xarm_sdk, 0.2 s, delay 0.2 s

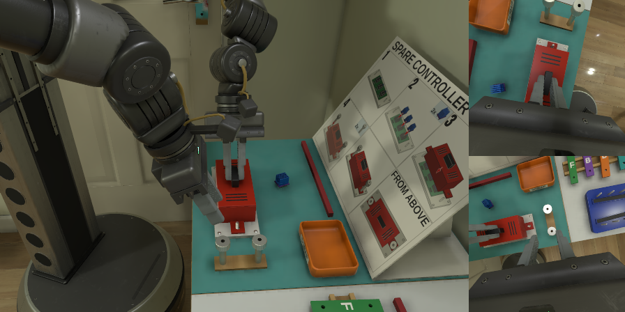R 528 -267 933, 37 16 -91, 38 -92 0, 36. L 511 -110 870, 16 -40 -90, -93 -38 0, 13. Base. Camera 683 -672 1354, -24 76 -60, 95 31 2
right.set_servo_cartesian([527.9, -267.5, 932.7, -179.9, -23.9, 22.3])
right.set_gripper_position(277)
left.set_servo_cartesian([511.1, -109.7, 870.3, 180.0, -25.7, -67.8])
left.set_gripper_position(102)
base.move(0.0, 0.0, 0.0)

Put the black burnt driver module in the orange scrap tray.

right.set_servo_cartesian([528.1, -267.5, 932.6, -179.9, -23.9, 22.3])
left.set_servo_cartesian([511.9, -109.2, 888.1, 180.0, -25.7, -67.6])
left.set_gripper_position(0)
